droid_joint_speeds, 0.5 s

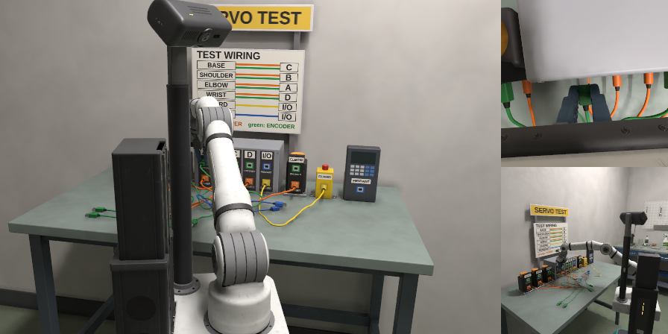R joints -99 48 49 -9 66 27, -26 750 129, 9 31 -95, 96 -28 0, 16. Torso joints 386. Base. Camera -17 -860 557, 11 96 -27, 99 -10 2

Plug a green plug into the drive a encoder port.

[-0.01, -0.03, 0.05, -0.01, -0.02, 0.01, 1.00, 0.000, 0.000, 0.000, 0.000]
